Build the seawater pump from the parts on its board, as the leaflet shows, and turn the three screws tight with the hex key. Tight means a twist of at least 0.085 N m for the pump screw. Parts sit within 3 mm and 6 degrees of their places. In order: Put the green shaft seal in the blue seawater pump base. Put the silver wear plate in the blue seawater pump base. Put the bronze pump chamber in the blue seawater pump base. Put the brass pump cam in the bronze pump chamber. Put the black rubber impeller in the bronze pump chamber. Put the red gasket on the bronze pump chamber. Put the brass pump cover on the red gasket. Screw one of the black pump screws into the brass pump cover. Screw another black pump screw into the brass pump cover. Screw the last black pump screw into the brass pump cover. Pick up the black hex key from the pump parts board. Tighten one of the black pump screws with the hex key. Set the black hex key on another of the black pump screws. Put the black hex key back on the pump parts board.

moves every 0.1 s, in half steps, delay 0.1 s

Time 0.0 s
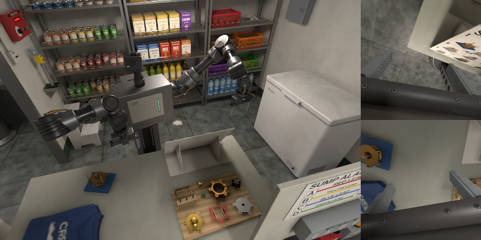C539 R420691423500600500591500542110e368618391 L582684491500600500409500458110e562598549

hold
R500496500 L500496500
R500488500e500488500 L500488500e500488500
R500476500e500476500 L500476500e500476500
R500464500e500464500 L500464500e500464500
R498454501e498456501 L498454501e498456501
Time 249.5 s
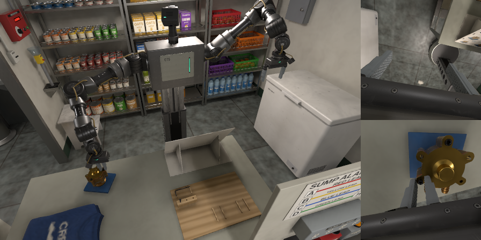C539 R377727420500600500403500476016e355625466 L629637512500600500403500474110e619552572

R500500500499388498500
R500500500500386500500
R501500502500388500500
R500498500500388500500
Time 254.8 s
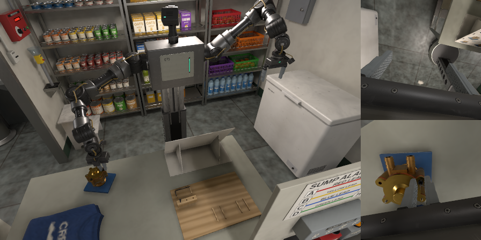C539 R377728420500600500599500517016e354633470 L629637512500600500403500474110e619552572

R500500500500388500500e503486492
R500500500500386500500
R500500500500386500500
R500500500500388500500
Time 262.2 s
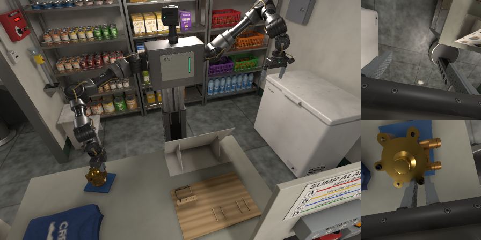C539 R377728420500600500483500599016e355629468 L629637512500600500403500474110e619552572

R500500500500386500500
R500498500499388498500e503484492
R500500500499386498500
R500498500500388500500
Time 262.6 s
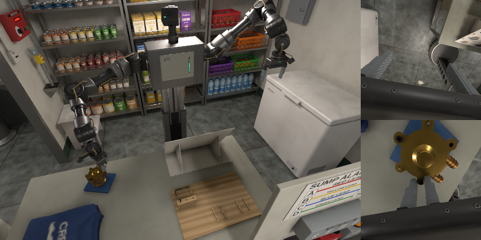C539 R377728420500600500425500566016e355627467 L629637511500600500403500474110e619552572

R500500500498386501500
R500500500500388500500
R498500501500388500500
R500500500500388500500
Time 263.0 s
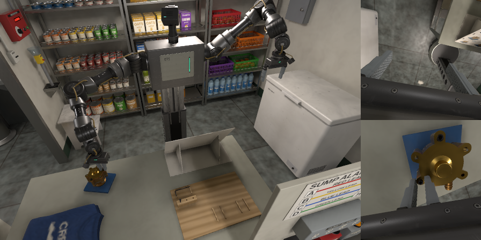C539 R377728420500600500400500494016e355625466 L629637512500600500403500474110e619552572

R500500500499386498500
R501500502500386500500e504484494
R500498500500388500500
R500500500500388500500
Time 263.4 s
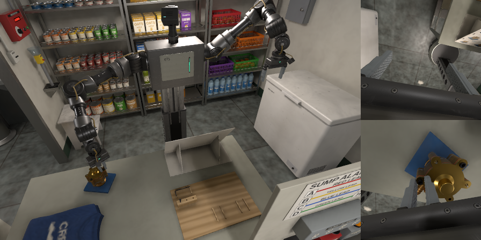C539 R377728420500600500441500420016e356622465 L629637512500600500403500474110e619552572

R500500500499388498500
R500500500500388500492
R500498500500388500500
R500500500500394500500e508484492
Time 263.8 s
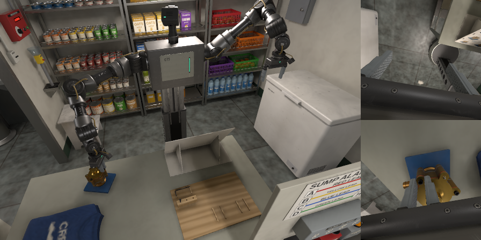C539 R377728420500600500515500401009e357620464 L629637512500600500403500474110e619552572

R500500500500432500500
R500500500500470500500
R500500500500494500497
hold
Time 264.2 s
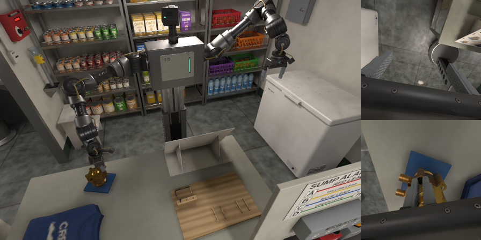C539 R377728420500600500544500410009e358618463 L629637511500600500403500474110e619552572

hold
hold
hold
R500500500500544500500
R500500500500588500500
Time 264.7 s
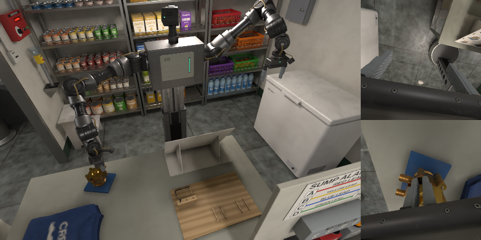C539 R377728420500600500536500407009e358619464 L629637512500600500403500474110e619552572

R500500500500612500500
R500500500500612500500
R500500500500614500500
R500500500500612500500e497508503
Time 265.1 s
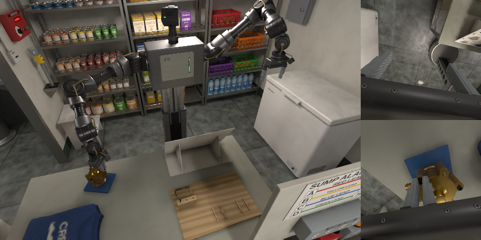C539 R377728420500600500469500405009e357621465 L629637512500600500403500474110e619552572

R500500500500612500500
R500500500500614500500
R500500500500614500500
R500498500500612500500
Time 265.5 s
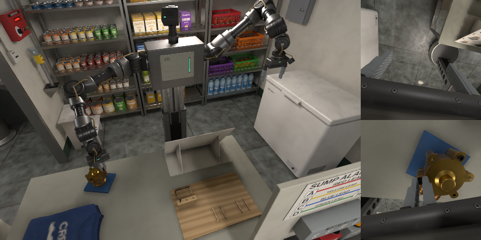C539 R377728420500600500407500462009e356624466 L629637512500600500403500474110e619552572

R500498500500612500500
R500498500500614500500
R500498500500612500500e497506503
R500500500500612500500
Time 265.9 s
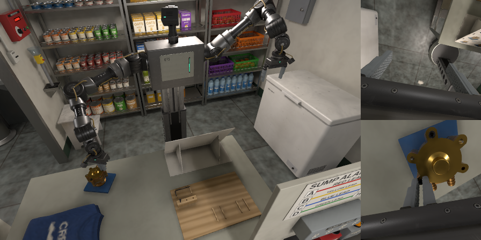C539 R377728420500600500404500529009e355626467 L629637511500600500403500474110e619552572

R500498500500614500500
R500498500500614500500
R500498500500612500500
R500498500500612500500
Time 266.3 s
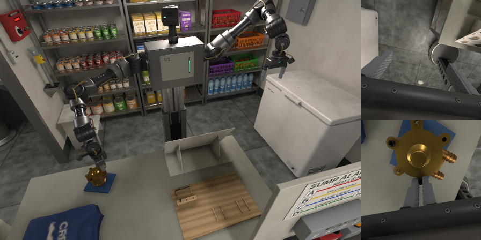C539 R377728420501600500461500592009e354629468 L629637511500600500403500474110e619552572

R500498500500614500500e500504500
R498498501500614500500
R498498501502612499500
R498498501502612499500
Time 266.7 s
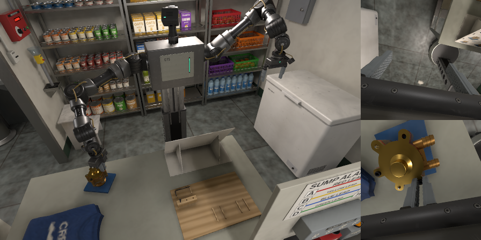C539 R377728420500600500528500596009e354629469 L629637511500600500403500474110e619552572

R498498501501614502500
R500498500501612502500
R500498500500612500500
R500498500500614500500
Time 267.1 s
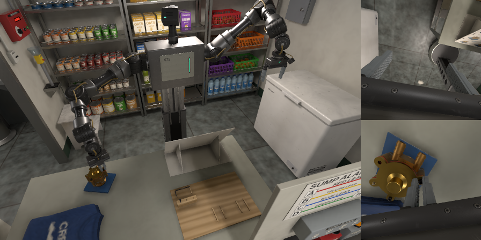C539 R377728420500600500587500549009e354632469 L629637511500600500403500474110e619552572

R500498500500614500500e499504503
R500498500500614500500
R500498500500612500500
R500498500500606500511
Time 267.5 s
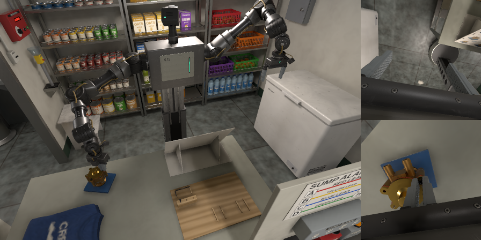C539 R377728420500600500593500464009e354634470 L629637511500600500403500474110e619552572

R500498500500570500500
R500500500500530500500
hold
hold
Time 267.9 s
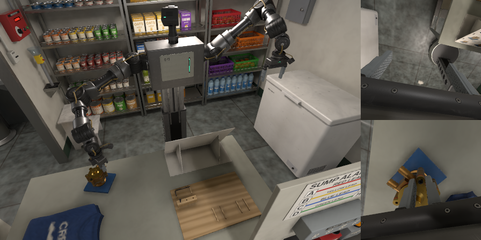C539 R377728420500600500578500437020e354635470 L629637512500600500403500474110e619552572

hold
R500490500500500500500
R500478500
R500460500
R500448500
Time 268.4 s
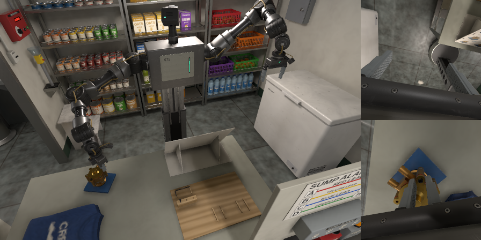C539 R377725420500600500578500437020e353634471 L629637511500600500403500474110e619552572

R500452500
R499466503500494500500
R500482500500460500500e498482496
R500494500500422500500e499474494
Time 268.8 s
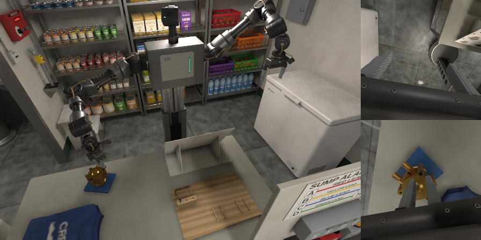C539 R377717420500600500580500440020e352630471 L629637512500600500403500474110e619552572

R500500500500398500500
R500500500500394500500
R500500500500394500500
R500500500500394500500
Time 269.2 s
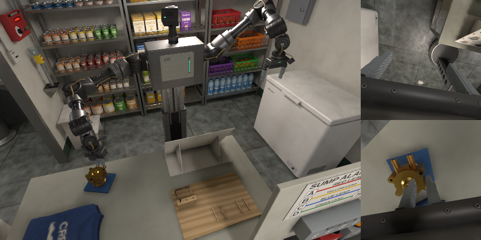C539 R377716420500600500600500495020e352627471 L629637511500600500403500474110e619552572

R500500500500396500500
R500500500500394500500
R500500500500394500500e501488497
R500500500500394500500
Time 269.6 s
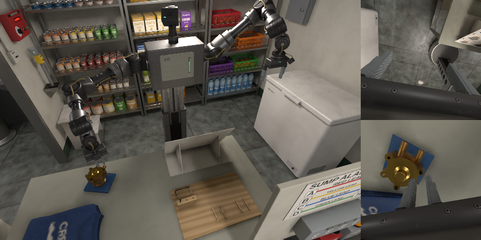C539 R377717420500600500572499570020e352626470 L629637512500600500403500474110e619552572

R500498500500394500500
R500500500500394500500
R500500500498392501500
R500500500498394501500
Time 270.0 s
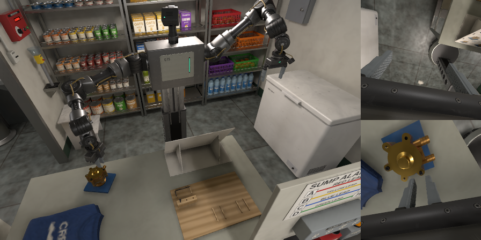C539 R377716420500600501507499600020e352624470 L629637512500600500403500474110e619552572

R498498501500394500500e501488497
R500498500500400500504
R501500497500430500500
R502500495500466500500
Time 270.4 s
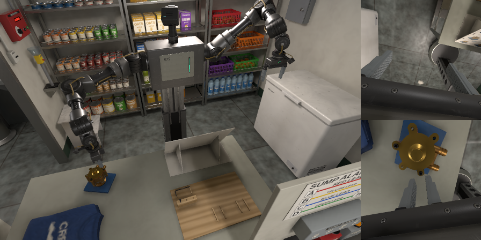C539 R377716420500600500447500585020e352623469 L629637512500600500403500474110e619551572

R500496489500482500500
R499494483500482500500
R498494481500478500500
R500494480500478500500
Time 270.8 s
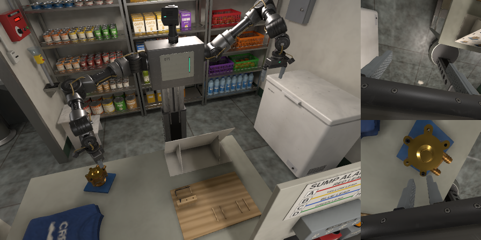C539 R377716417500600500429500571024e354622467 L629637512500600500403500474110e619552572

R500494485500484500500
R500496491500490500500
hold
R499500498498498501500
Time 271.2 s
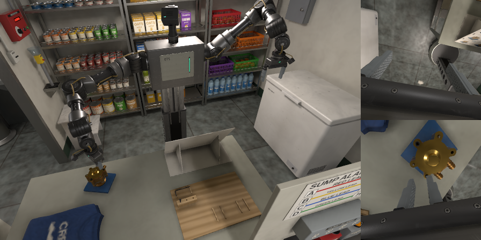C539 R377715415500600500422500563024e355622466 L629637511500600500403500474110e619552572

hold
R500500500500500500500
hold
hold
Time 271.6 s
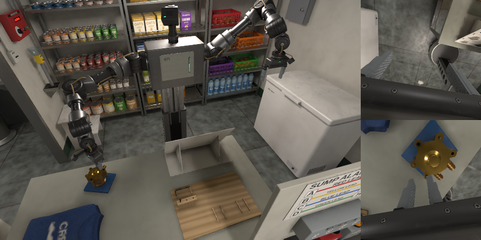C539 R377715415500600500422500563024e355622466 L629637512500600500403500474110e619552572

B500500503
B501500512
B502500526
R504500498 L503500501 B503500539
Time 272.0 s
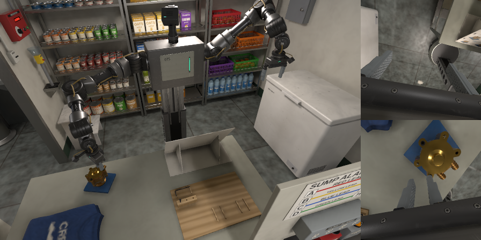C539 R382715411500600500420500560024e359622461 L631637516500600500404500470110e619551576

L505502502 B503500551
R506498499 L506502504 B504500560
B504500569
R503498501 B505500572
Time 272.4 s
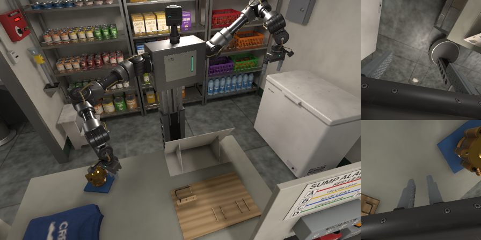C539 R412715395500600500411500545024e380622440 L638637542500600500411500454110e616552599

B505500575
B505500576
L498500501 B505500575
B505500569
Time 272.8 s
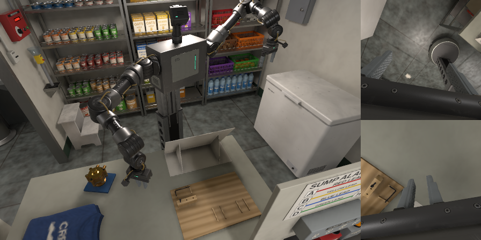C539 R448715383500600500404500527024e404622424 L641637572500600500422500438110e609552620

B504500562
B503500552
L497498499 B503500542
R496500500 L498498496 B502500529
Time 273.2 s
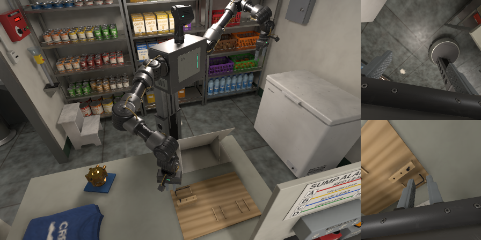C539 R482715379500600500400500509024e433622410 L638638599500600500434500425110e597552642

R495500498 B501500516
R495500498 L500498496
L498498496
hold
